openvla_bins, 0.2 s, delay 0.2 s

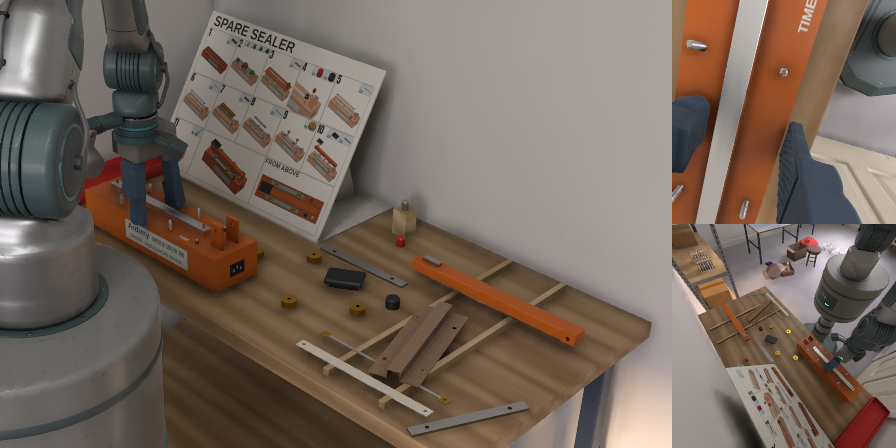R -304 -13 1750, -4 88 47, -68 32 -66, 58. Base. Camera 895, 4 -88 -47

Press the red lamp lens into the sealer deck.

128 123 126 128 128 128 164 128 128 128
